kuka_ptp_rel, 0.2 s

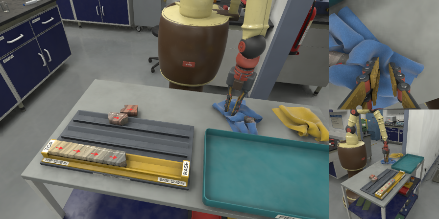R joints -26 23 48 95 0 14 47, 444 200 28, 0 0 -100, -37 -93 0, 19. Torso joints 305. Base. Camera 1110 5 583, -74 -9 -67, -15 99 3

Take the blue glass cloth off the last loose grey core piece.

PTP_REL {A1 -0.65, A2 0.46, A3 -0.31, A4 -0.63, A5 -0.40, A6 0.53, A7 1.02}
GRIP(9.9)
